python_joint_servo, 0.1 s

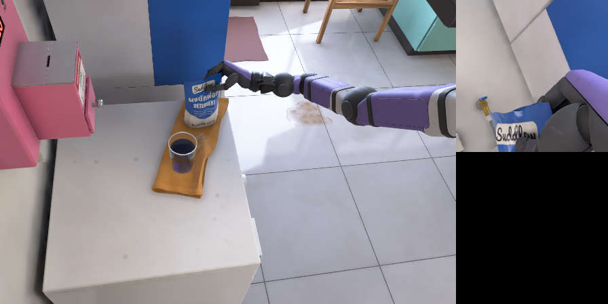R joints 78 36 31 -66 10 40, 406 -485 169, 90 33 -29, 43 -82 38, 5, tips 15 34 123, 22 55 121, 3 52 124, -13 50 120, -28 50 106. Torso joints 403. Base. Camera 544 344 1009, -16 -56 -81, -98 15 9
arm.servo_j([1.361, 0.626, 0.541, -1.161, 0.167, 0.706])
arm.gripper.move(0.005)
arm.move_thumb(0.015, 0.034, 0.123)
arm.move_index(0.022, 0.055, 0.121)
arm.move_middle(0.003, 0.052, 0.124)
arm.move_ring(-0.013, 0.050, 0.120)
arm.move_little(-0.028, 0.050, 0.106)
torso.move(0.403)
base.move(0.000, 0.000, 0.000)

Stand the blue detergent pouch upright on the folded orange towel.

arm.gripper.move(0.000)
arm.move_thumb(0.015, 0.040, 0.121)
arm.move_index(0.022, 0.054, 0.121)
arm.move_middle(0.004, 0.048, 0.123)
arm.move_ring(-0.013, 0.048, 0.119)
arm.move_little(-0.028, 0.051, 0.106)
